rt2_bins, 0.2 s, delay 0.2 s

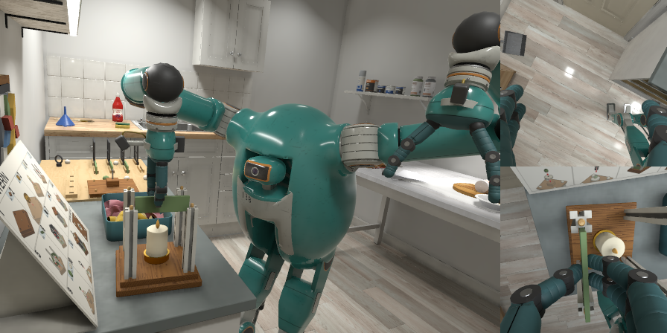R 494 -17 207, -4 -6 -100, -51 -86 7, 0, tips 0 -8 145, 12 10 146, -12 10 146. L 325 453 338, 30 0 -95, 0 -100 0, 126, tips 0 75 145, 12 -74 147, -12 -74 147. Base. Camera 915 522 451, -78 -58 -23, -61 79 10

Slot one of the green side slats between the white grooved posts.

0 128 128 122 128 128 128 255 128 125 130 128 130 129 128 129 129 128 128 128 128 128 128 0 128 128 128 128 128 128 128 128 128 128 128 128
